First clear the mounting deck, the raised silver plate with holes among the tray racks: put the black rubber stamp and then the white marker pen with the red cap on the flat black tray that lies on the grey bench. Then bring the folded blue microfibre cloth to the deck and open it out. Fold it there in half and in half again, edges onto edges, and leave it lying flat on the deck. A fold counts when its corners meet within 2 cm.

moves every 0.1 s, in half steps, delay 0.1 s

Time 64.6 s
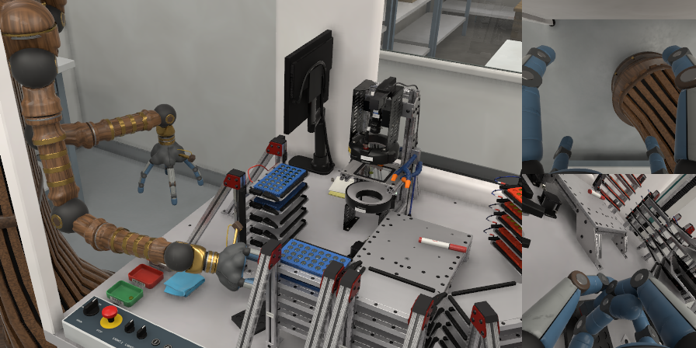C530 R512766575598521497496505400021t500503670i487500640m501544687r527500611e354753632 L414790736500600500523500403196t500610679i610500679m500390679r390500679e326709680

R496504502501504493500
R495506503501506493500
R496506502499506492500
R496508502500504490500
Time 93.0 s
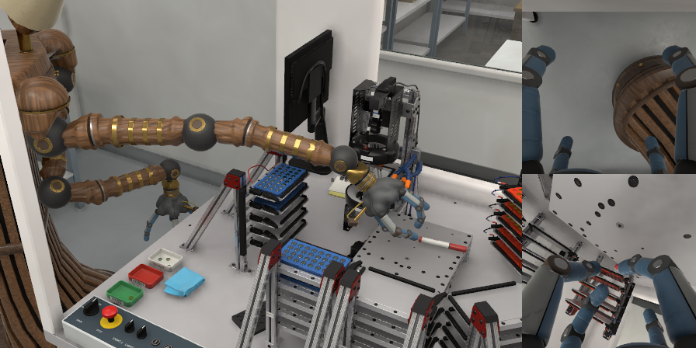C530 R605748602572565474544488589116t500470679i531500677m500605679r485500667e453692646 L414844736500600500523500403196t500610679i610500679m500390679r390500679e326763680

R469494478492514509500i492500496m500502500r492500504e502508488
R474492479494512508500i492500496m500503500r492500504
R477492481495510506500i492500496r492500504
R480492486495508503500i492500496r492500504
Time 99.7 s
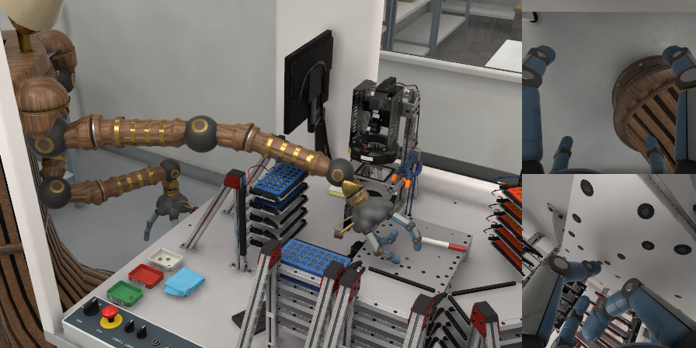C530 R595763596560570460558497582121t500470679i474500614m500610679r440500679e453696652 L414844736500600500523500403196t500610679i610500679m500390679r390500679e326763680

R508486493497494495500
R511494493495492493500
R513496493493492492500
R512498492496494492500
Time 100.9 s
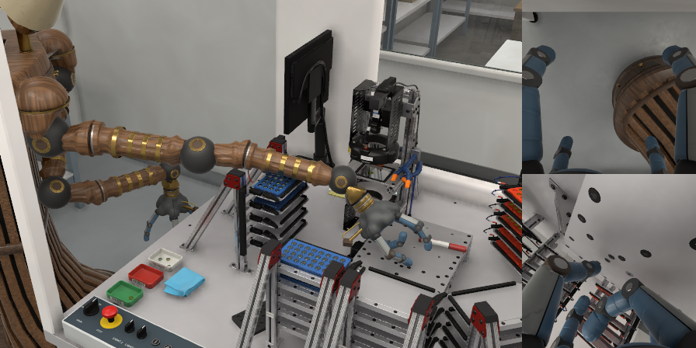C530 R601763592567564462550499586121t500470679i474500614m500610679r440500679e452706638 L413844736500600500523500403196t500610679i610500679m500390679r390500679e326763680

R486504504
R487502507500500503500m502499501
Rm504498501
R486498504m506497502
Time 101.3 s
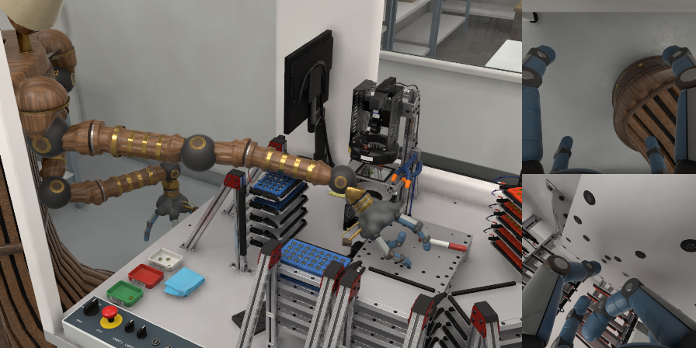C530 R601763593566565463550499587121t500470679i474500614m497611679r440500679e452705640 L414844736500600500523500403196t500610679i610500679m500390679r390500679e326763680

R485498503499502504500m506496502 L497498500
R485498506e497516475
R484504500499500504500m506497500e498506490 L497500500
R485502503m506500499 L499500502
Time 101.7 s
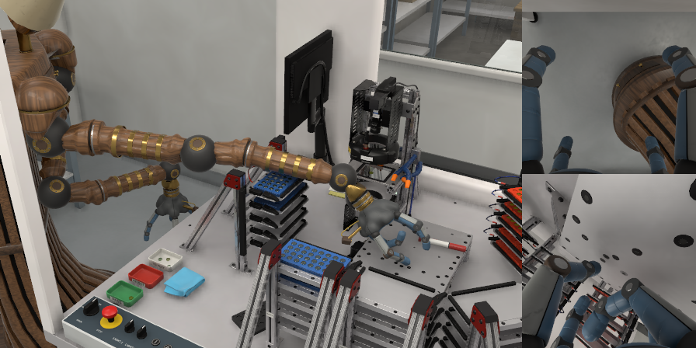C530 R600763594565566463550499586120t500470679i474500614m498609680r440500679e452706639 L413844736500600500523500403196t500610679i610500679m500390679r390500679e326763680

R485500503499502504500m506502498
R485500506
Rm505501499
Rm506499501
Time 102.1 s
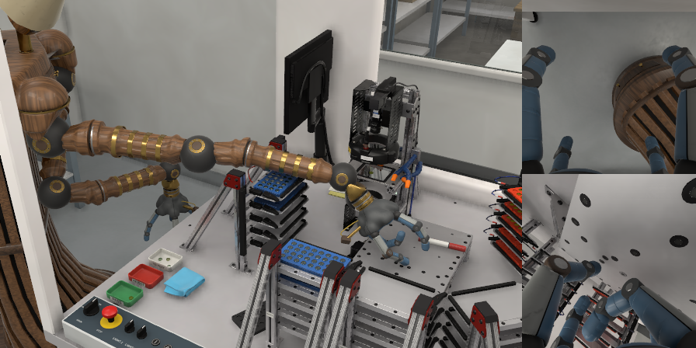C530 R600763594564567463551499586122t500470679i474500614m500612677r440500679e452706638 L414844736500600500523500403196t500610679i610500679m500390679r390500679e326763680

Rm505497502
Rm505497502
Rm505496502
Rm505495502
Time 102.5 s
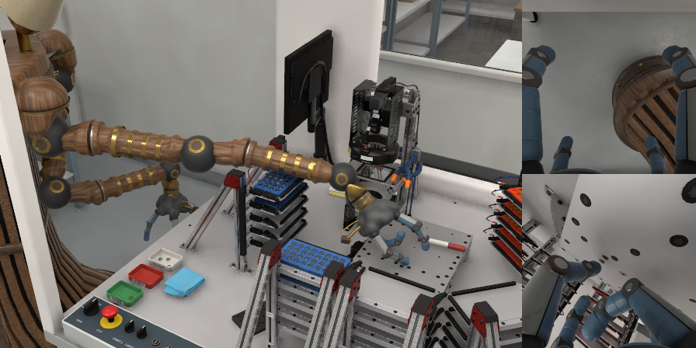C530 R600763594564567463551498586122t500470679i474500614m500612678r440500679e452706638 L413844736500600500523500403196t500610679i610500679m500390679r390500679e326763680

Rm505495502
R485502503m505494502e505492519
Rm505494502e504484529
R483502505
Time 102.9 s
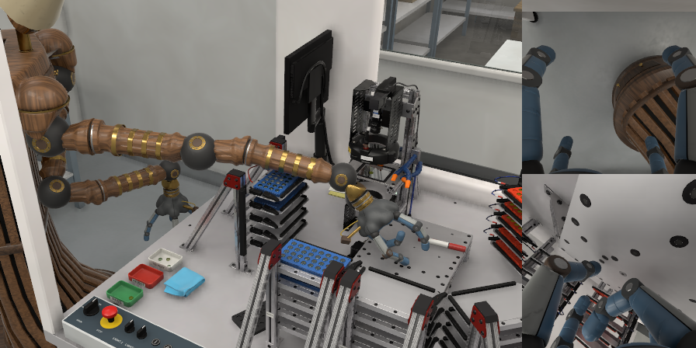C530 R600763594564567463551498586120t500470679i474500614m500609679r440500679e452704639 L413844736500600500523500403196t500610679i610500679m500390679r390500679e326763680

R483504505
R485502503m506496501
R485502503
Rm506497501
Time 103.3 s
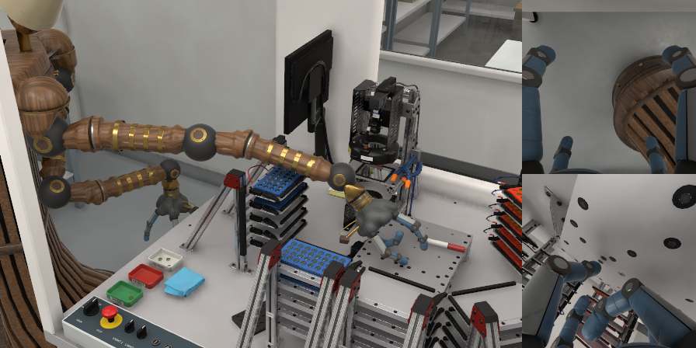C530 R599763594564567463551498586118t500470679i474500614m498608680r440500679e453700645 L414844736500600500523500403196t500610679i610500679m500390679r390500679e326763680

hold
hold
hold
R492490504496502502500
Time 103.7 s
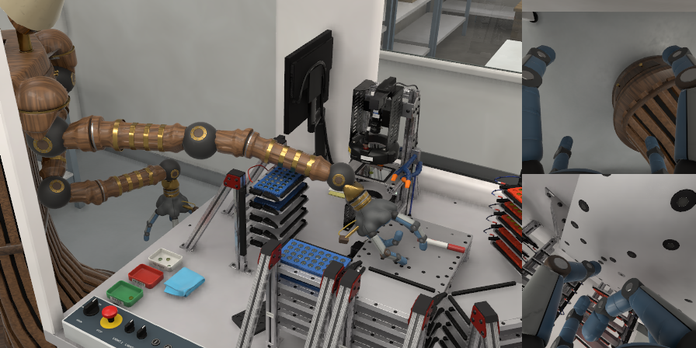C530 R598763594564567463551498586119t500470679i474500614m498608679r440500679e453699646 L413844736500600500523500403196t500610679i610500679m500390679r390500679e326763680

R495482506496504502500
R501486514493502499500
R503496518494500495500
R499504520497500495500
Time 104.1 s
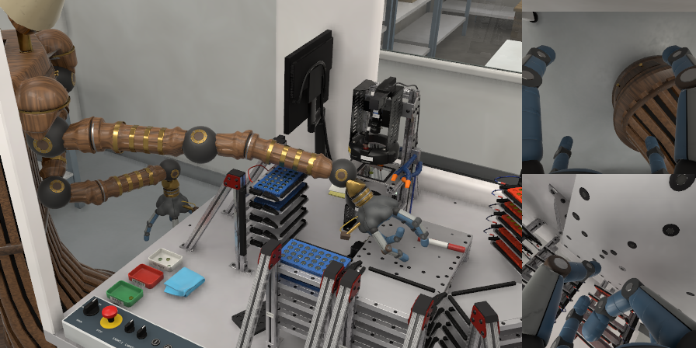C530 R600762596564566460553500585116t500470679i474500614m503606680r440500679e453701645 L414844736500600500523500403196t500610679i610500679m500390679r390500679e326763680

R493506515497500497500
R491508505
R489504494
R489502486499498502500
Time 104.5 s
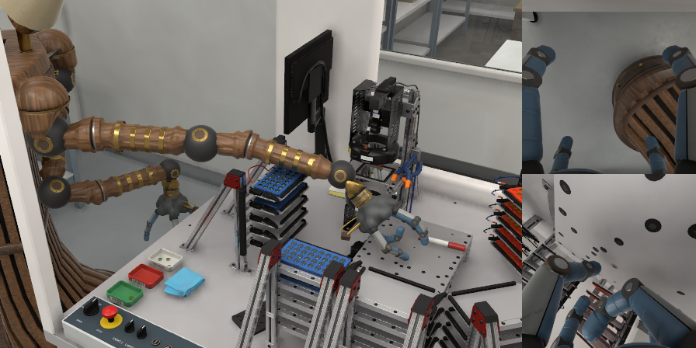C530 R601763598566564460553499585118t500470679i474500614m501607680r440500679e453702648 L413844736500600500523500403196t500610679i610500679m500390679r390500679e326763680

R489502486
R489502486
R489500486497500503500
R489500486
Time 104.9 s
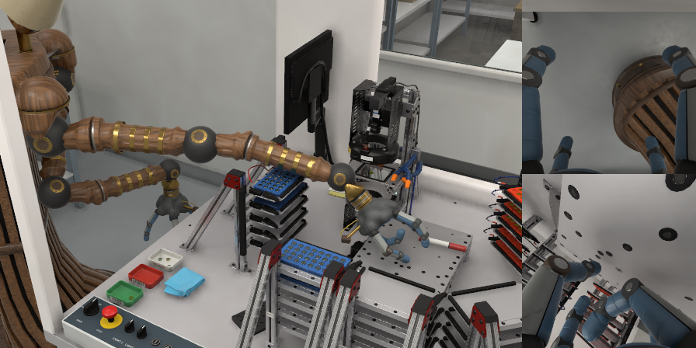C530 R601763596566564461552499586120t500470679i474500614m501609679r440500679e453702646 L413844736500600500523500403196t500610679i610500679m500390679r390500679e326763680

R487502487497500503500
R487502487
R487500487496500502500
R486502489
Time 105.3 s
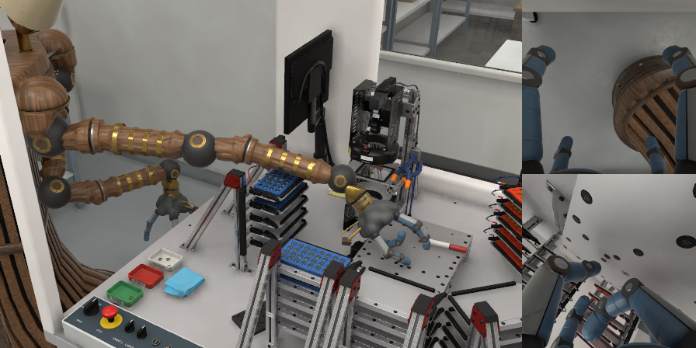C530 R601763593566564462551499586119t500470679i474500614m501609679r440500679e452703642 L413844736500600500523500403196t500610679i610500679m500390679r390500679e326763680

R486502489m503496501
R486502489
R486502489497500503500
R488500493
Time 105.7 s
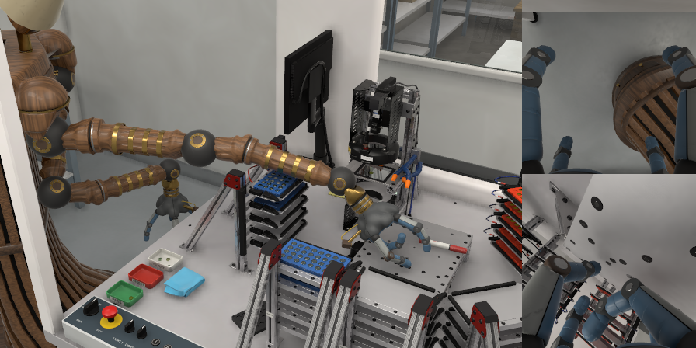C530 R600763591567564462550499586121t500470679i474500614m500611678r440500679e452703642 L413844736500600500523500403196t500610679i610500679m500390679r390500679e326763680

Rm504495502
R487502497496502502500
hold
hold
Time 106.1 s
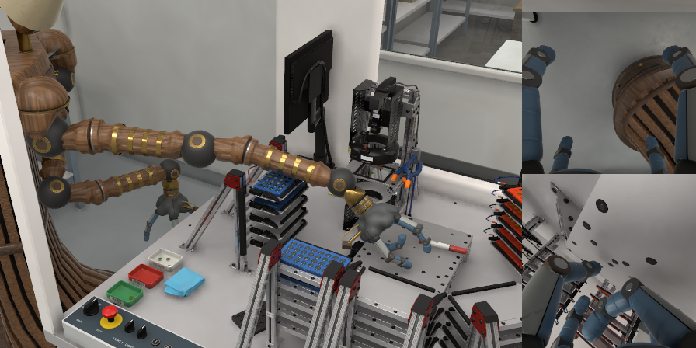C530 R600763590567564463550498587121t500470679i474500614m500611678r440500679e452703641 L413844736500600500523500403196t500610679i610500679m500390679r390500679e326763680

R490492502496502502500
R492486504494502501500
R496488505494500498500
R499490507495498496500
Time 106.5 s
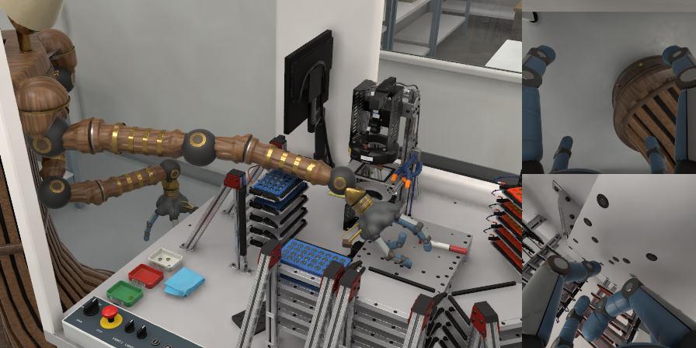C530 R601762590567564461551499586119t500470679i474500614m502609679r440500679e452702642 L414844736500600500523500403196t500610679i610500679m500390679r390500679e326763680

R501494508495498496500
R501496508495498496500
R497502507
R488506506500500500500
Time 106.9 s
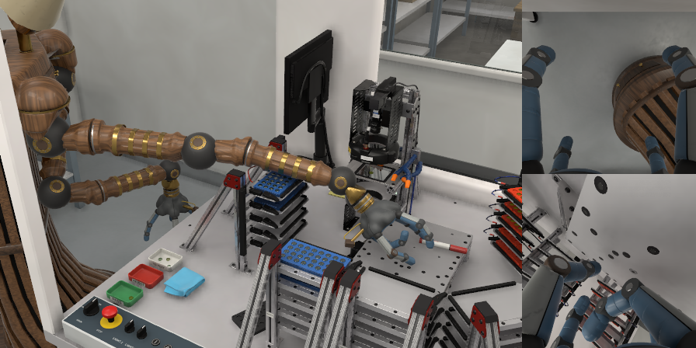C530 R603761592569560461549500587117t500470679i474500614m504606680r440500679e452705641 L413844736500600500523500403196t500610679i610500679m500390679r390500679e326763680

R485512503502500501500
R488510508502500504500
R488506508
R486508499500500503500 L500498500
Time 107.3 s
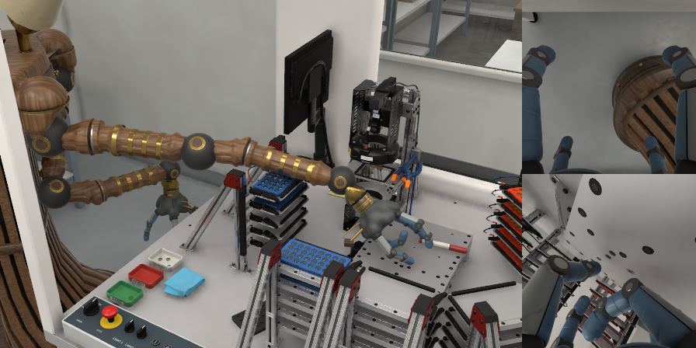C530 R602762592569561461549500587116t500470679i474500614m502606680r440500679e452705640 L413844736500600500523500403196t500610679i610500679m500390679r390500679e326763680

R486506504
R488502506500502503500
R488500506499502504500
R484500500499500504500
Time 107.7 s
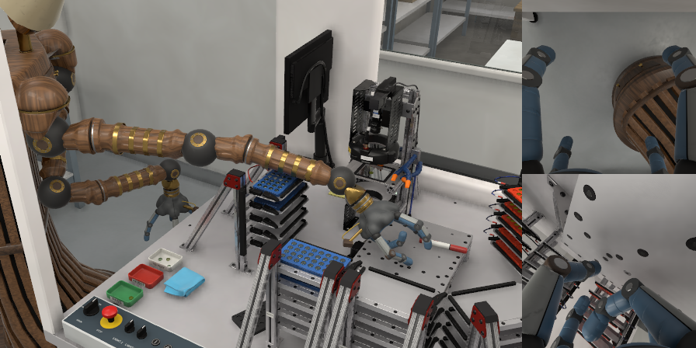C530 R602763593568562462550499587117t500470679i474500614m500607680r440500679e452703643 L414844736500600500523500403196t500610679i610500679m500390679r390500679e326763680

R485500503500500503500
R486500504499502504500
R487498503 L499500502
R486500501499500504500
